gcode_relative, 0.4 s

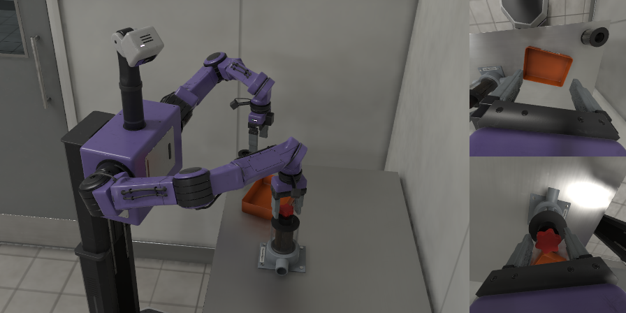R 527 28 192, 0 0 -100, -81 -58 0, 62. L 357 292 251, 0 0 -100, 6 100 0, 94. Base. Camera 776 -1259 1238, -26 80 -55, 95 32 2

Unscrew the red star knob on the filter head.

T1 G91 G1 X-0.2 Y-0.7 Z-0.7 A0.0 B0.0 C-44.7 S61.7
